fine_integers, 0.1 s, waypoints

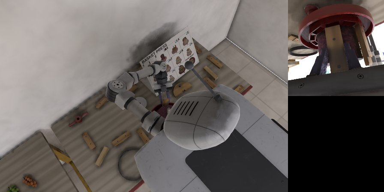R 509 -176 859, -62 34 -71, -49 -87 0, 35. Base. Camera 71 218 2147, 38 -22 -90, -62 -78 -8
50921,-17606,85924,-26500,6926,10958,3499,0,0,0

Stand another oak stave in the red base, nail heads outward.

50720,-17458,85524,-26467,7067,10929,2918,25,35,0
